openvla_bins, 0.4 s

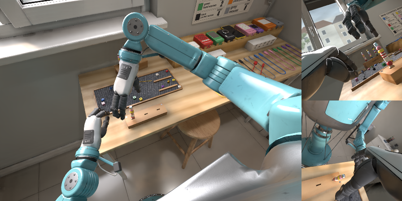R -70 6 483, 1 60 80, -44 72 -54, 96, tips 15 -12 123, 23 106 124, 6 106 125. L -164 59 535, 11 -29 95, 17 95 27, 2, tips 15 -38 124, 21 -55 125, 4 -56 125. Base. Camera 523, 0 -60 -80

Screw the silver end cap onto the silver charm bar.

128 129 130 128 128 128 196 128 140 129 129 112 129 128 116 128 128 128 128 128 128 128 6 128 128 128 128 128 128 128 128 128 128 128 128
